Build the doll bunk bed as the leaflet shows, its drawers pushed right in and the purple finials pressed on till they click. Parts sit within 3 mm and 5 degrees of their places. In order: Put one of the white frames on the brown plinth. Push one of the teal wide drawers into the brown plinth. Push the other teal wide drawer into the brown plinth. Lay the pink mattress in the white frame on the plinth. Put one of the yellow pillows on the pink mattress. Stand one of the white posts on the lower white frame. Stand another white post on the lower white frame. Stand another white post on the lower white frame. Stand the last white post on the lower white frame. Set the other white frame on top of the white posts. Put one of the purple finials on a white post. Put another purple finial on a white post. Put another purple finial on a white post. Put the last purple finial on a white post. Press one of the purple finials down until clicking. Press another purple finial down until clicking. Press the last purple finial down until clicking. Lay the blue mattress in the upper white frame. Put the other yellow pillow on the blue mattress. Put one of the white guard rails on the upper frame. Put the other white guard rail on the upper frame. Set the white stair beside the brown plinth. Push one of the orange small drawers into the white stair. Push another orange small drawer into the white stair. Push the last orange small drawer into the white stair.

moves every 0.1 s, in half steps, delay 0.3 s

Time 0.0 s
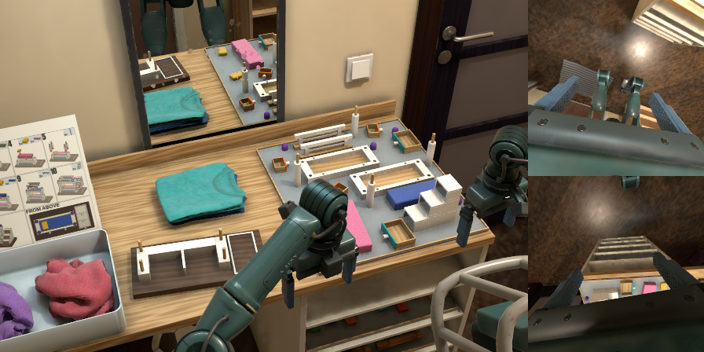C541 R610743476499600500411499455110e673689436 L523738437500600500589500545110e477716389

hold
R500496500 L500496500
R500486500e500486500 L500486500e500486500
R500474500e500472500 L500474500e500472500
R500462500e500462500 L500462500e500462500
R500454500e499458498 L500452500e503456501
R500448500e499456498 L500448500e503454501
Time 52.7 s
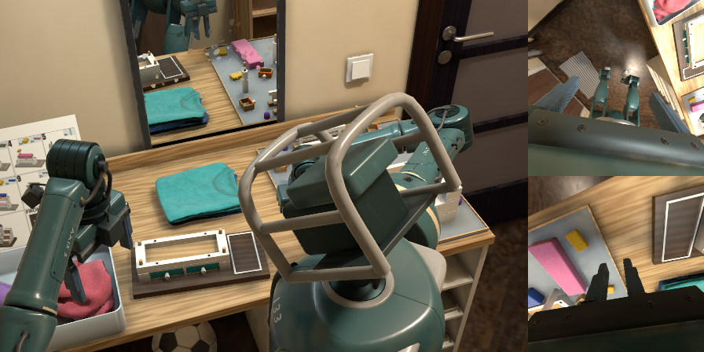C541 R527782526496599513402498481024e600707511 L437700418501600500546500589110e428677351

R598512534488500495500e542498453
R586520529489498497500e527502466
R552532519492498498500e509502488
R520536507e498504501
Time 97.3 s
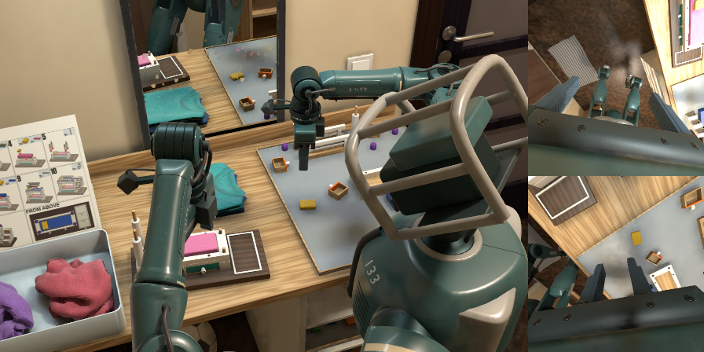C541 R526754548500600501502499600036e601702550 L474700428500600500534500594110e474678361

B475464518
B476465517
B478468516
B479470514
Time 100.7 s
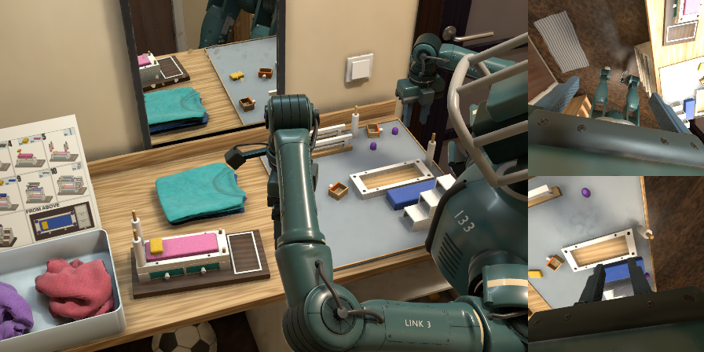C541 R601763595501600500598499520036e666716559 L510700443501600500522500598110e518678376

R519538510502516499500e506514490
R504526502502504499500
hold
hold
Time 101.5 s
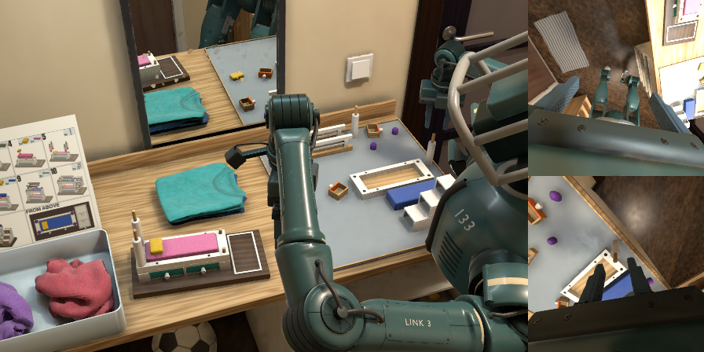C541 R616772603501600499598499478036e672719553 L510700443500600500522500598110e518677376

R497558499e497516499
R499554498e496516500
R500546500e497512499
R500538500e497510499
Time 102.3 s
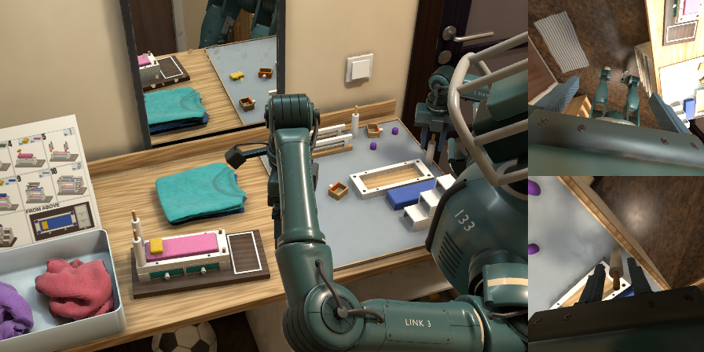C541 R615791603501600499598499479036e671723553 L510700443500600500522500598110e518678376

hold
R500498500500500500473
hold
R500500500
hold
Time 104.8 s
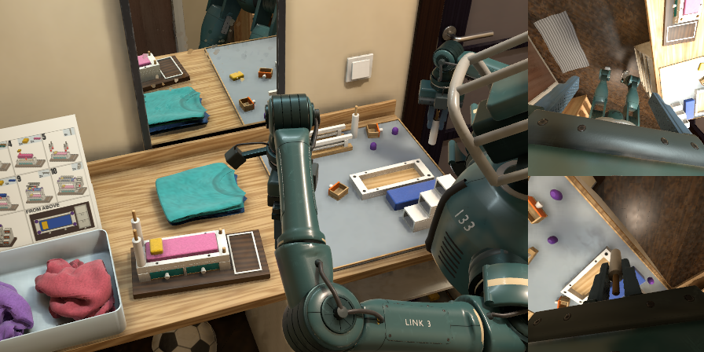C541 R615772603501600499598499479019e672718553 L510700443500600500522500598110e518678376

R450496473e486504515
R427494461500502500500e475504526
R413494453e467496535
R407494447498502501500e458494540
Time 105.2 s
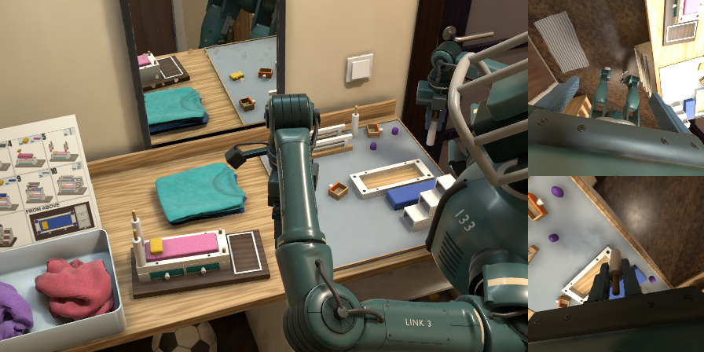C541 R610772600501600499598499479019e670719555 L510700443500600500522500598110e518678376

R406492448498504501500e451490544
R406492448e443486546
R406494448500502500500e437484547
R407492450
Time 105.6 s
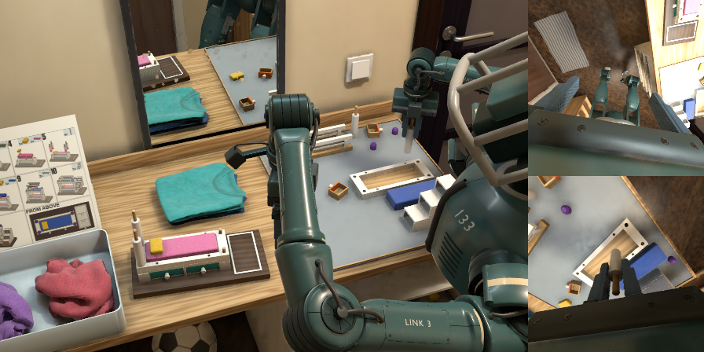C541 R591770590501600499597499476019e662717563 L510700443500600500522500598110e518677376

R408492451500502500500
R408492449498504501500
R407494447
R408494449
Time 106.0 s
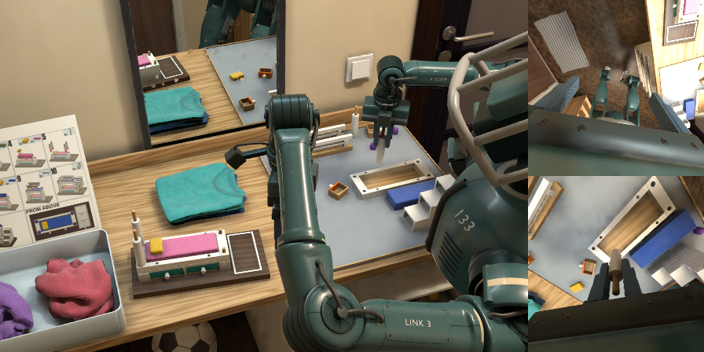C541 R574769580502600500597498475019e650714571 L510700443500600500522500598110e518678376

R407492450501502502500
R407492450
R407492450500502500500
R404492449498504501500e391462495
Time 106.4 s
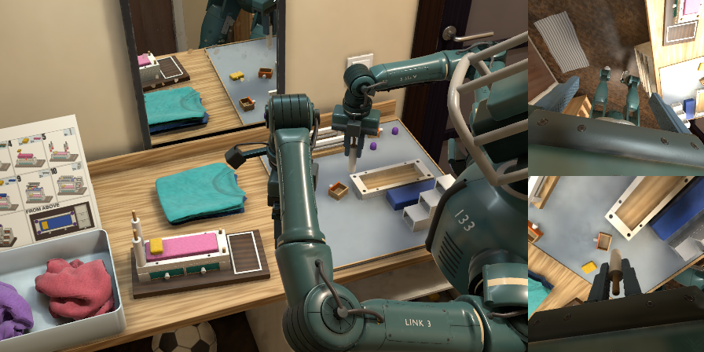C541 R551767567501600499596499473019e625705580 L510700443500600500522500598110e518678376

R406492448
R407490450501502502500
R407492450
R407494450500502500500
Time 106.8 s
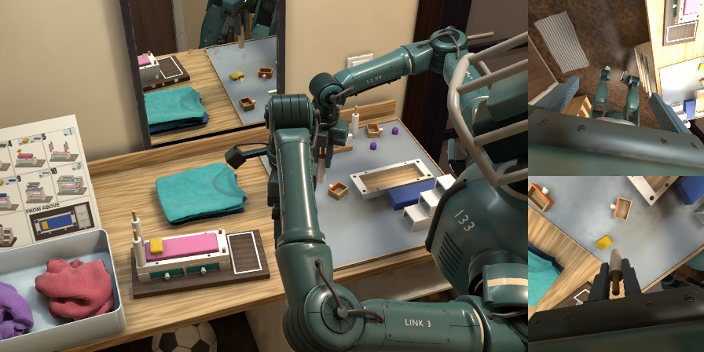C541 R533766558502600499596498471019e607699580 L510700443500600500522500598110e518678376

R406494448
R406494448499502503500
R406492448499504503500
R407492450
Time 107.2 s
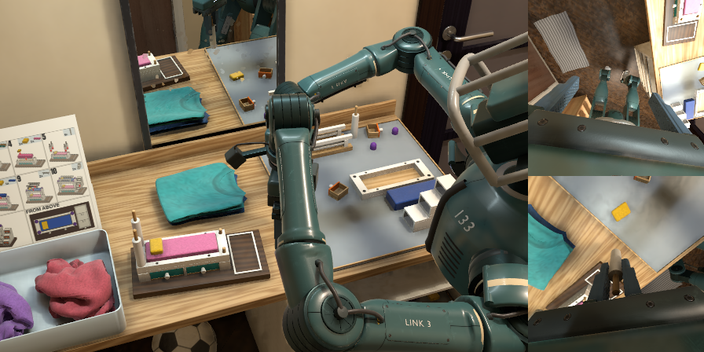C541 R510764545502600499595498470019e579694571 L510700443500600500522500598110e518678376

R407494450501502502500
R408496451501502502500
R410498452
R424508460501502502500
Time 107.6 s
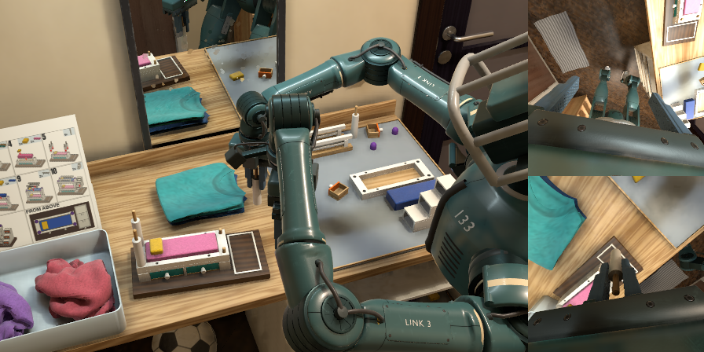C541 R490763534501600499595498468019e561694558 L510700443500600500522500598110e518678376

R445522472
R469528486
R489528497
R499518503
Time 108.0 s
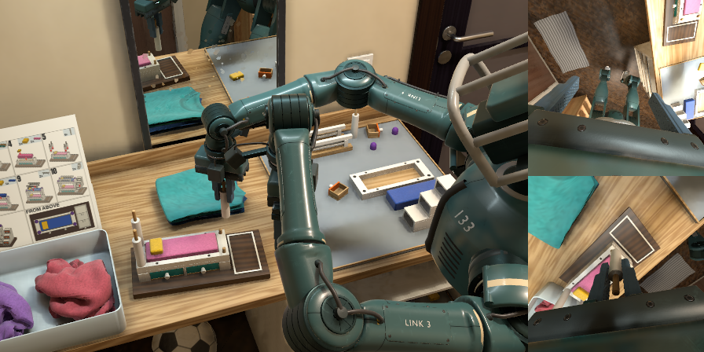C541 R474765525501600499594498466019e547699541 L510700443500600500522500598110e518678376

hold
hold
hold
R501508502
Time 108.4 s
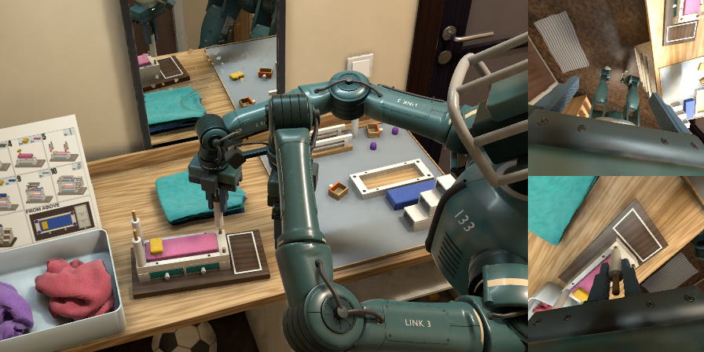C541 R473769524501600499594499467019e546701540 L510700443500600500522500598110e518678376

R503518501499502498500
R503522501
R502518499
R500518500
R500520500
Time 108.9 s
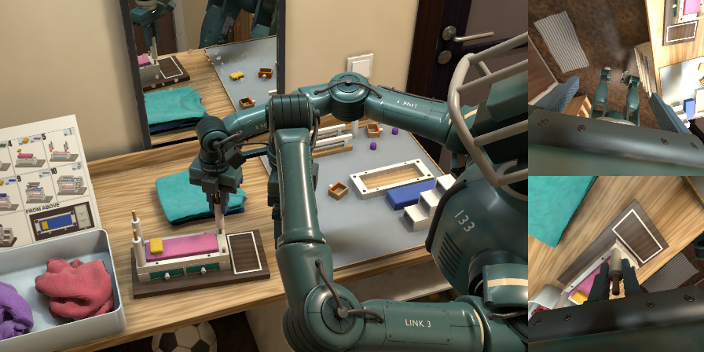C541 R473772525502600499594498466019e546702539 L510700443500600500522500598110e518678376

R500520500
R500516500
hold
hold
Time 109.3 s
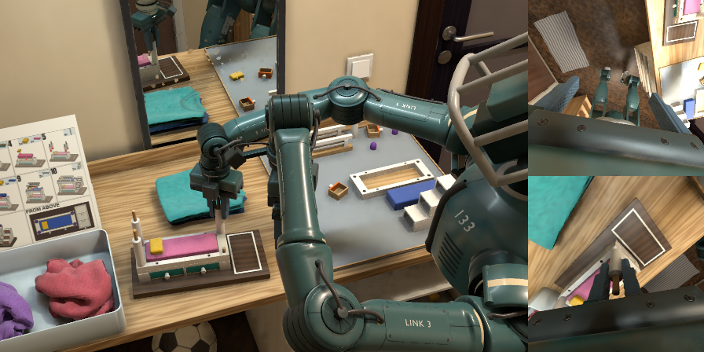C541 R473775524501600499594498466019e546705539 L510700443500600500522500598110e518678376

hold
R501504502500500500517
hold
hold
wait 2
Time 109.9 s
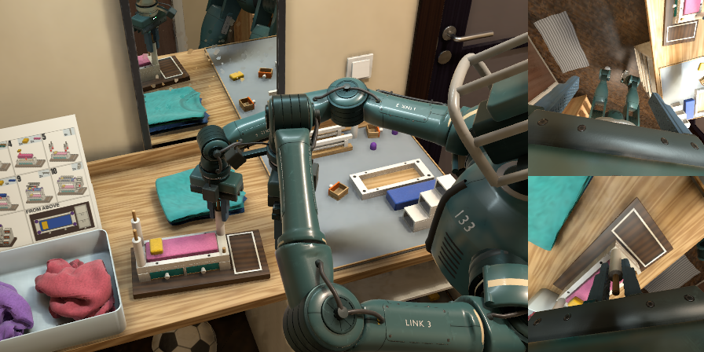C541 R473776524501600499594499466019e546705539 L510700443500600500522500598110e518678376

hold
hold
hold
R500496500
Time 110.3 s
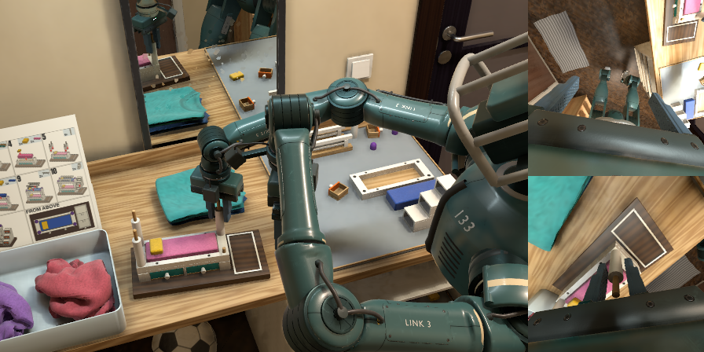C541 R473777525501600499594498466036e546705539 L510700443501600500522500598110e518678376

R500478500
R500456500
R501444497
R502442499
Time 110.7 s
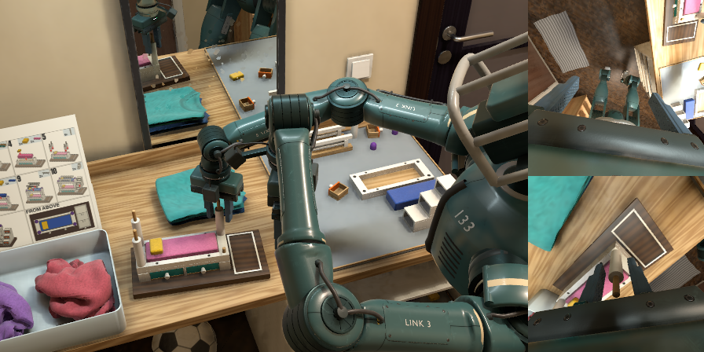C541 R473775525501600499594499466036e546704540 L510700443500600500522500598110e518678376

R507442508
R518446520500502500500
R540466546500506500500e537470553
R559486570500508500500e555476572
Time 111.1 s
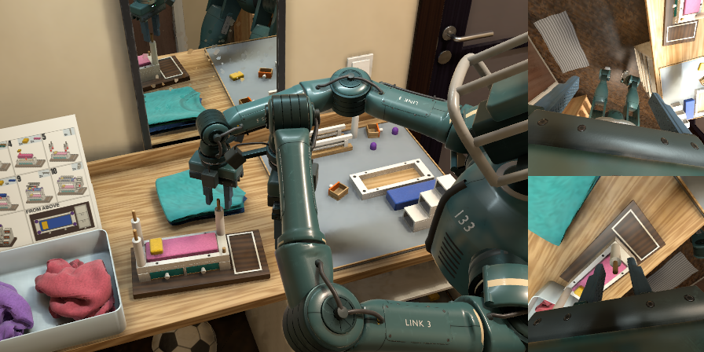C541 R474762525501600499594499466036e547698541 L510700443500600500522500598110e518678376

R568500583499508498500
R573504587499508498500
R573506587500508500500
R573506587500508500500
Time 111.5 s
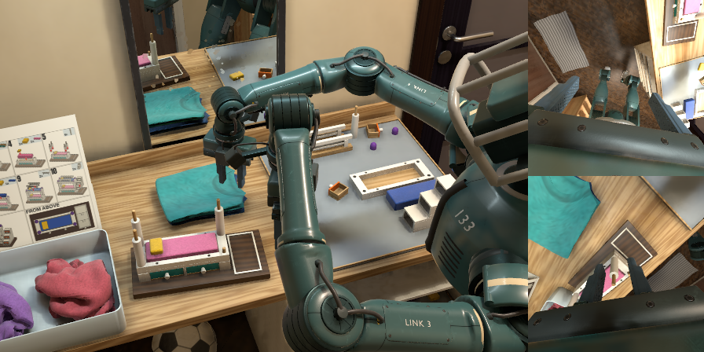C541 R483758536501600499592499462036e554693551 L510700443500600500522500598110e518678376

R573508587499508498500
R573508587501508497500
R573506587502510499500
R573506587500510500500
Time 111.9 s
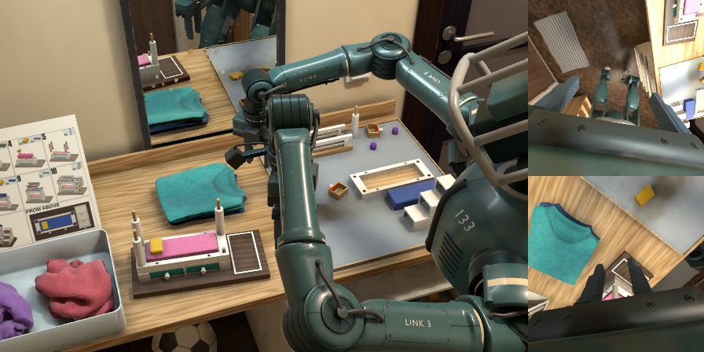C541 R501759557501600499590499456036e575694569 L510700443501600500522500598110e518678376

R574508589500508500500e571508528
R572508590500508500500e570506522
R570506587500508500500
R572506586499508498500
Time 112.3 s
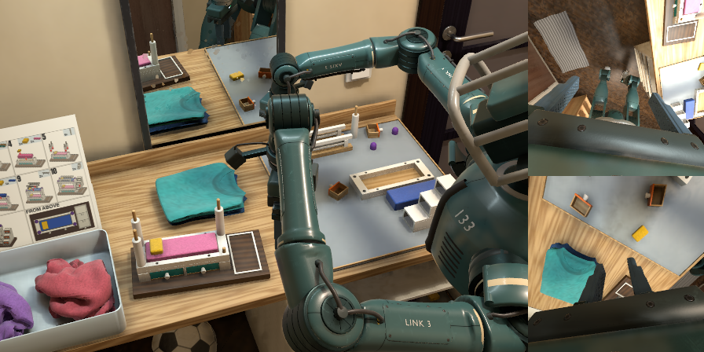C541 R516761576501600499586499450036e592696576 L510700443501600500522500598110e518678376

R572506586502508499500
R572504586502510499500
R573504587500510500500
R575506586500508500500
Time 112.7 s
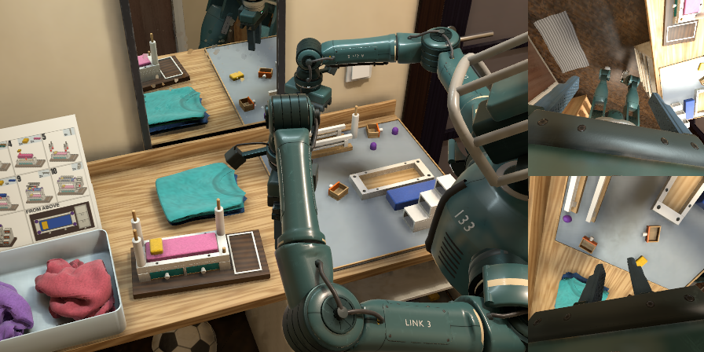C541 R530762593501600498584499445036e602698579 L510700443501600500522500598110e518678376

R574508585500508500500
R572508586502508499500
R572508586502508499500
R571508584500508500500
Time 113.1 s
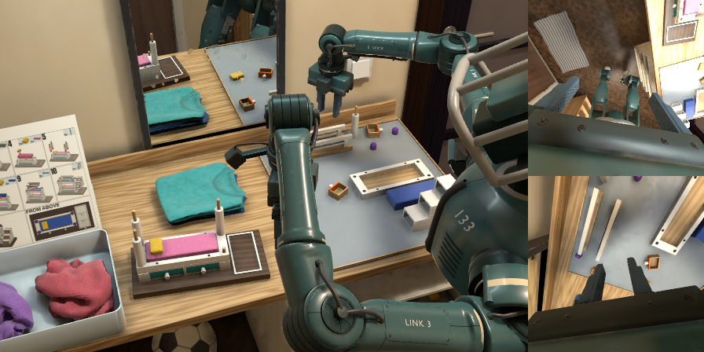C541 R548763614500600498579499439036e616702580 L510700443500600500522500598110e518678376

R565514578500508500500
R556522569502508499500
R534532543
R513536518502502499500
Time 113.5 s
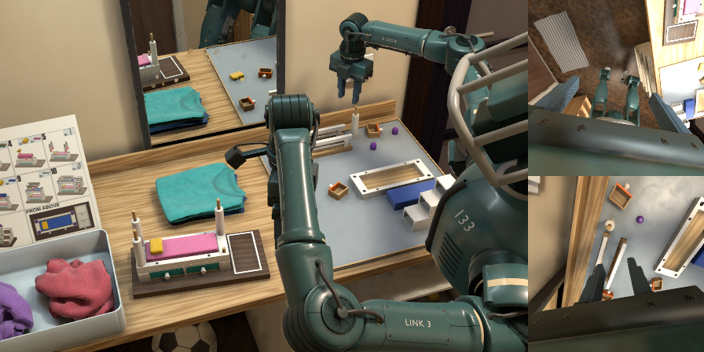C541 R561765629500600498576499435036e618703580 L510700443500600500522500598110e518678376

R503524505
hold
R500502500
hold
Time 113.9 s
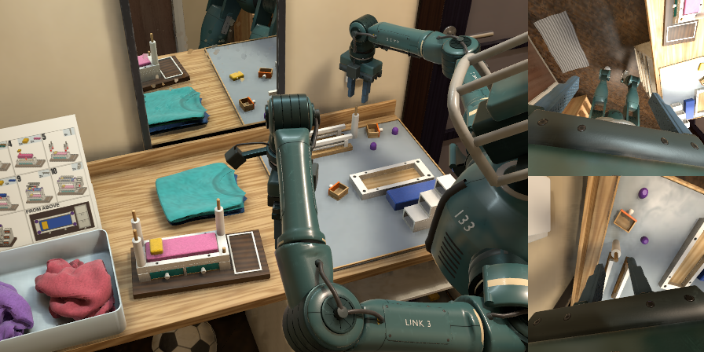C541 R567772637501600499574499433036e616704580 L510700443500600500522500598110e518678376

R499504498
R499520498
R499540498e489502501
R497554499e483504503
R497558499e479508500
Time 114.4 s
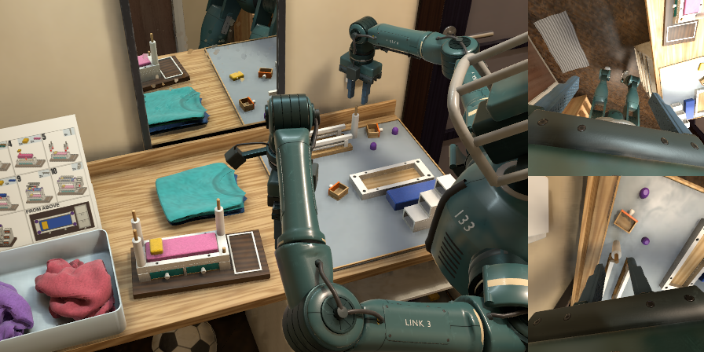C541 R567773637500600499574499433036e616705580 L510700443500600500522500598110e518678376

R499554498
R500546500
R500536500
R500528500
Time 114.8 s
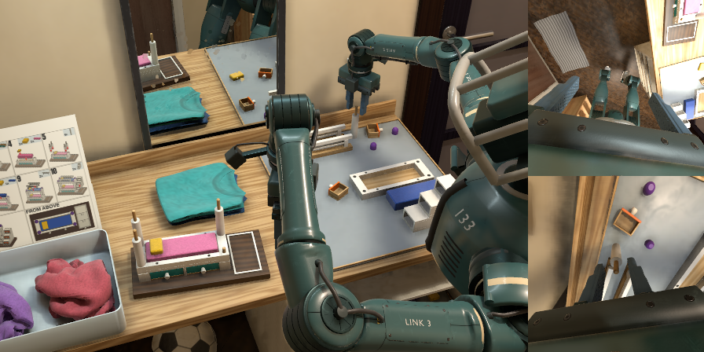C541 R567784637501600499574499433036e612706580 L510700443500600500522500598110e518678376

R500516500
hold
hold
hold
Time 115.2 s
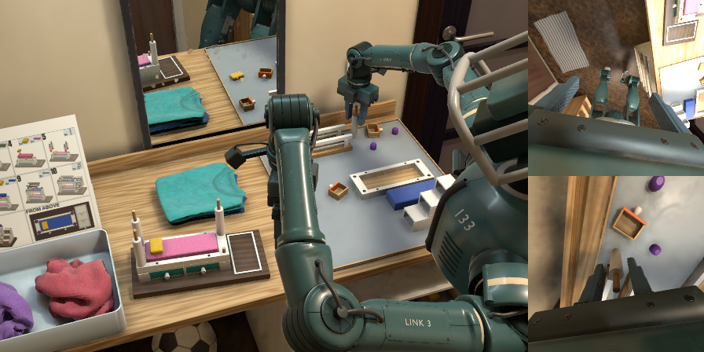C541 R567792637501600499574499433036e609708580 L510700443500600500522500598110e518677376

R500500500500500500473
hold
hold
hold
hold
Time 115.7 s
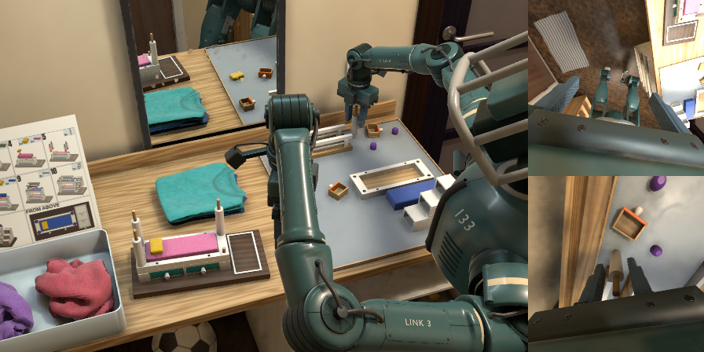C541 R567792637501600499574499433029e609708580 L510700443500600500522500598110e518677376

hold
R500486500
R500464500
R500442500
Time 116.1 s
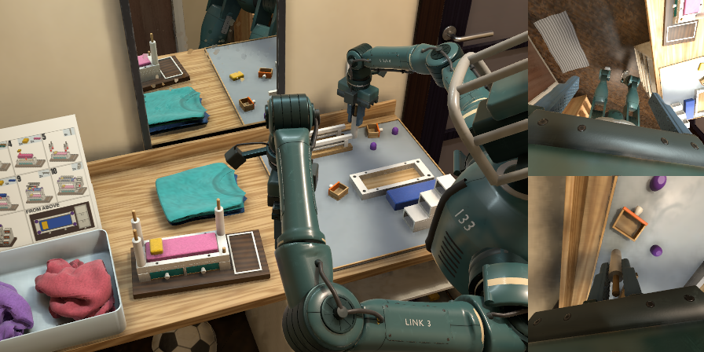C541 R567792637501600499574499433019e609708580 L510700443500600500522500598110e518677376

R497430499
R498430501
R500442500
R500460500
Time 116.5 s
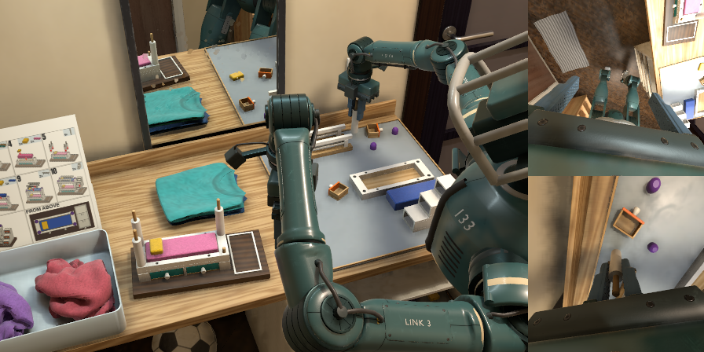C541 R567783637500600499574499433019e613705580 L510700443500600500522500598110e518677376

hold
hold
hold
R500500500
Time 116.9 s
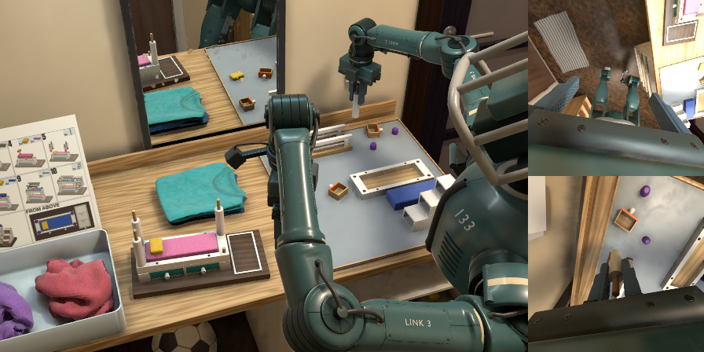C541 R567772637500600499574499433019e616704580 L510700443500600500522500598110e518677376

R498498497
R484498477500496500500
R467496454500490500500
R450494432500486500500
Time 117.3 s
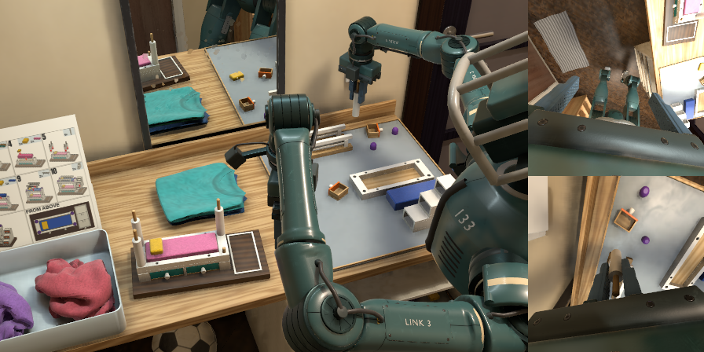C541 R567772637501600499574499433019e616704580 L510700443500600500522500598110e518677376

R441492416498484501500
R438492411498482501500
R437492410498482501500
R437494410500482500500e478490499
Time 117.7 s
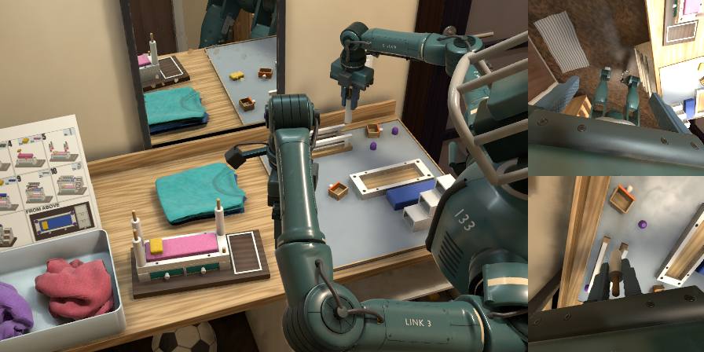C541 R557771623501600499580499440019e618704580 L510700443500600500522500598110e518677376

R434494409500480500500e469486499
R435492410498480501500e462484499
R436492412498482501500
R436492412500482500500
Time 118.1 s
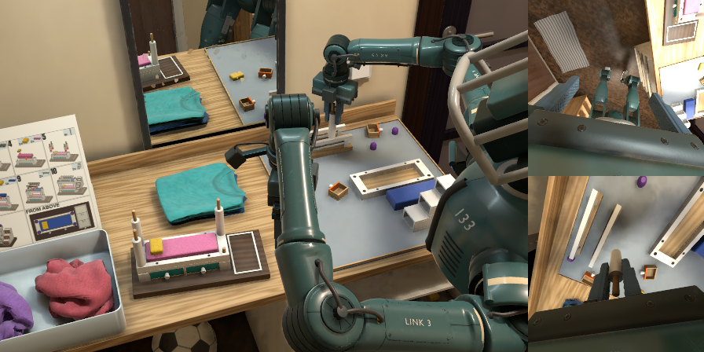C541 R545769606501600500587499450019e616703580 L510700443500600500522500598110e518677376

R437494410500482500500
R437494410500482500500
R437492410498482501500
R435492410498482501500
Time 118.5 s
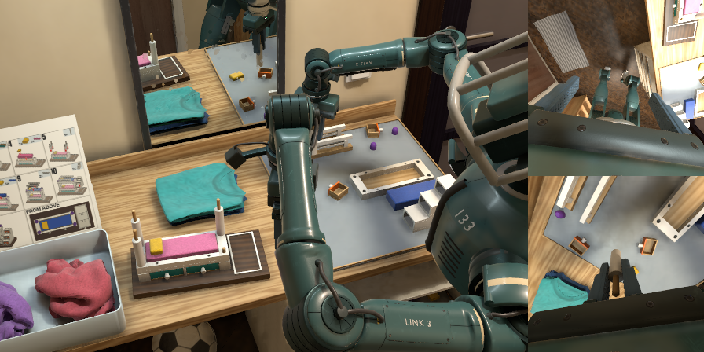C541 R531768587501600500593499463019e607700580 L510700443500600500522500598110e518678376

R433492411500482500500e427484477
R434494409500480500500e421484471
R437494410500480500500e426484467
R437494410498482501500
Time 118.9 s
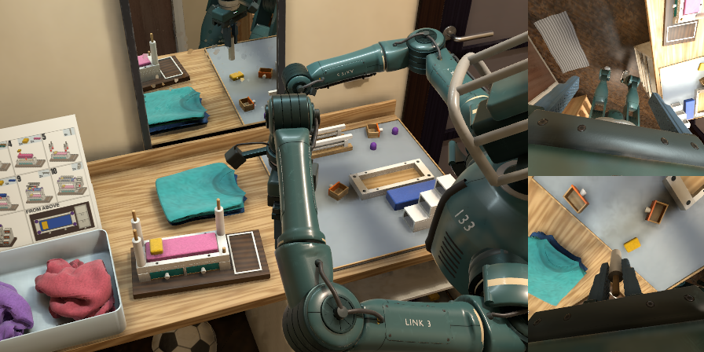C541 R516766565501600500597499477019e589696576 L510700443500600500522500598110e518677376

R436494412498482501500
R435494410500482500500
R435494410500482500500
R438494411501482502500
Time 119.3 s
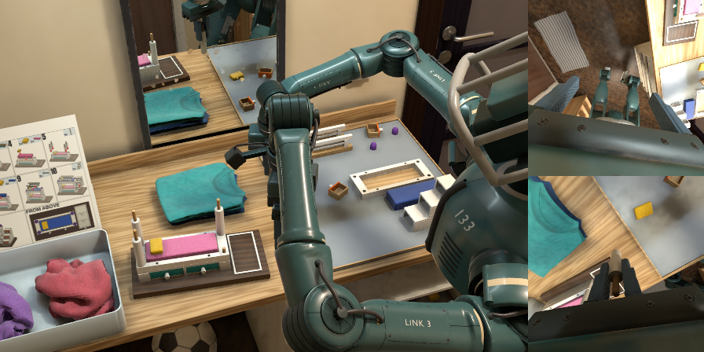C541 R502765545501600499600499491019e573694567 L510700443500600500522500598110e518678376

R438492411499482503500
R436492412498482501500
R435496415500482500500
R445508428501484502500
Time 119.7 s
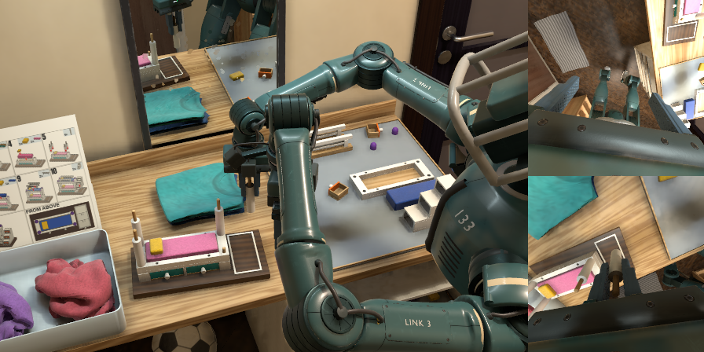C541 R488764526501600499600499505019e557694554 L510700443500600500522500598110e518678376

R459520445501488502500
R479526471
R492528491500498500500
R498518501
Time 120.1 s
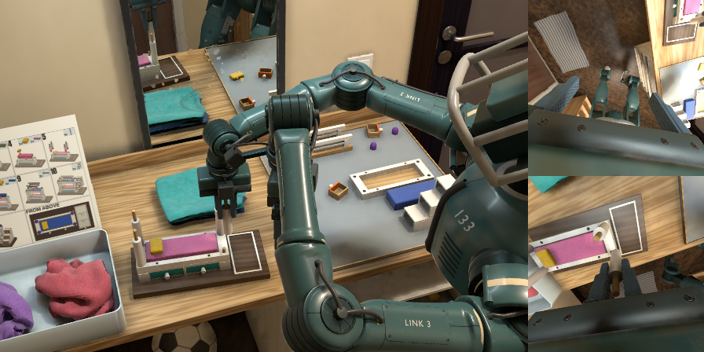C541 R477765510501600500599499516019e546697539 L510700443500600500522500598110e518678376

hold
hold
hold
hold
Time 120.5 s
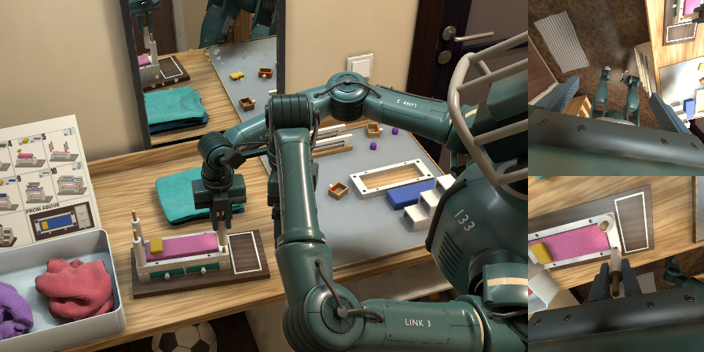C541 R476769509501600500598499517019e545700537 L510700443500600500522500598110e518678376

R502508499
R503518501
R503522501
R500518500499498503500
R500518500
R500518500500500500500
